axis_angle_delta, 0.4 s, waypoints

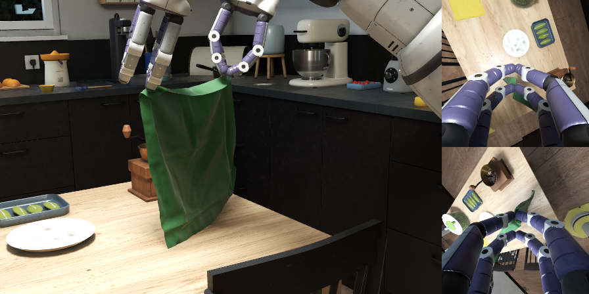R 876 -75 1127, 23 24 -94, -83 -45 -32, 0, tips 29 -11 236, 29 13 235, -29 10 235, -29 -9 236. L 907 246 1134, 36 13 -93, 64 -75 14, 0, tips 29 8 236, 29 -11 237, -29 -12 235, -29 8 234. Camera 132 1174 1232, 51 -83 -21, -85 -52 -2

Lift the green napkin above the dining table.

right position: 0.8 -0.1 0.0; rotation: 0.18 -0.22 -0.96 9.0; thumb: 0.0 2.6 -1.3; index: 0.0 -3.5 -1.8; middle: 0.0 -3.5 -1.9; ring: 0.0 3.6 -2.0
left position: 9.0 -2.1 0.2; rotation: 0.02 -0.36 -0.93 16.5; thumb: 0.0 -2.6 -1.3; index: 0.0 3.8 -2.1; middle: 0.0 3.4 -1.8; ring: 0.0 -3.2 -1.7
